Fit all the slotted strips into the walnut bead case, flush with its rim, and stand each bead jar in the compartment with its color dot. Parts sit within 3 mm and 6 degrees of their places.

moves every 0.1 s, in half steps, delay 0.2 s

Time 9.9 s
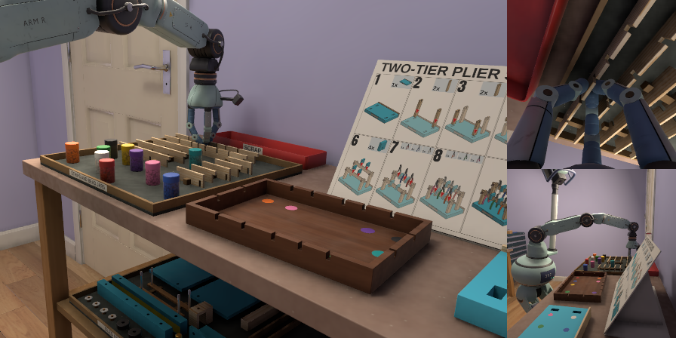C515 R470563547500600500432500426002t500489647i506505646m494505646e432485471

Rt500524485i475484478m525484478
hold
hold
R500494500
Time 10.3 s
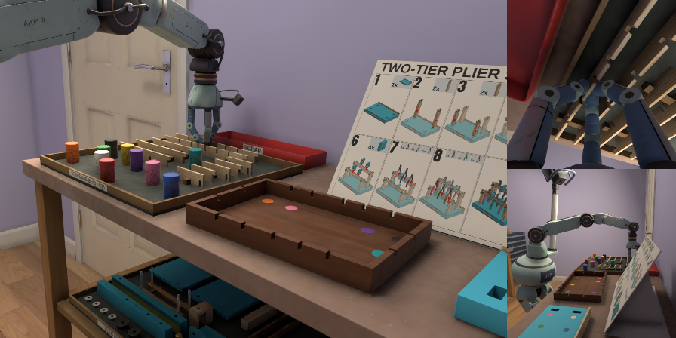C515 R470563547500600500432500426000t500489647i505504645m495504645e432485471

R500486500
R500478500
R500472500
R499466498
R500460496
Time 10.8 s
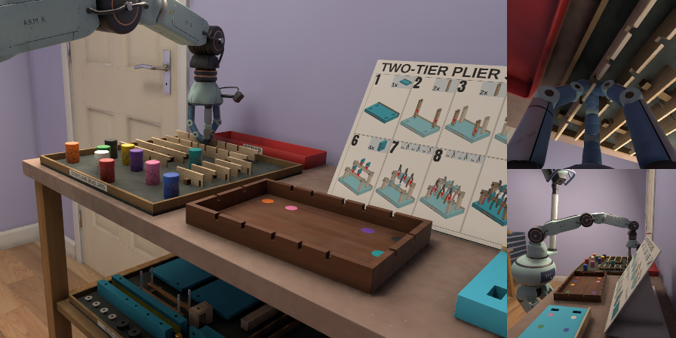C515 R470559547500600500432500426000t500490647i505504645m495504645e432483471

R499460494
R498464492
R497470490
R498472492
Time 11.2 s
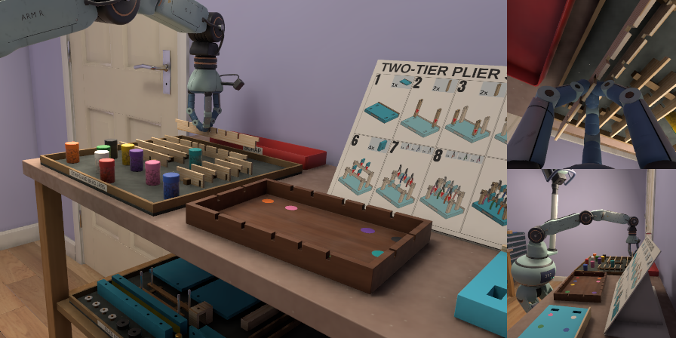C515 R470551546500600500432500426000t500490647i505504645m495504645e431478469

R499480494
R501486497
hold
R500498500
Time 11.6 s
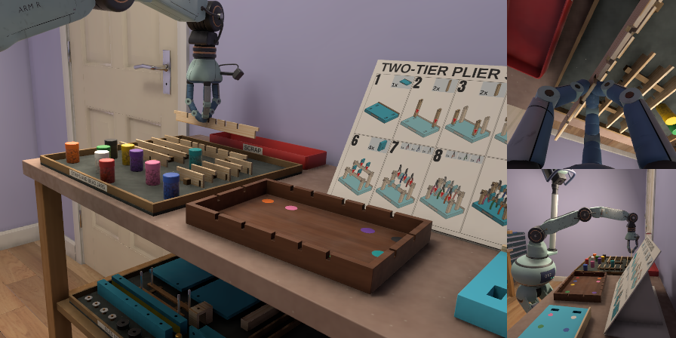C515 R470546545500600500432500426000t500490647i505504645m495504645e431474468

hold
hold
R501500493500504500500
R503502485500510500500
R506500477500516500500
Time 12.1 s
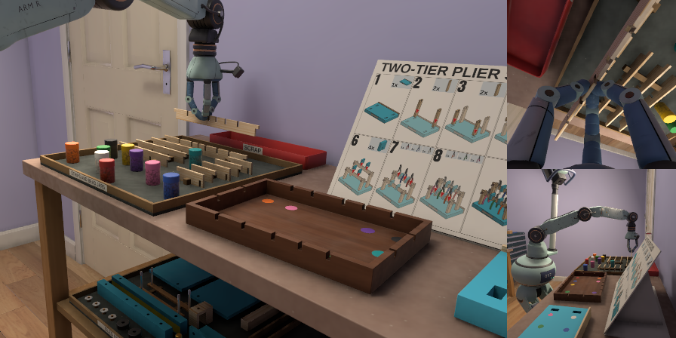C515 R470545544500600500431500427000t500490647i505504645m495504645e431473467

R507498470500522500500
R511498463500528500500
R512498458499532498500
R510500454499534498500
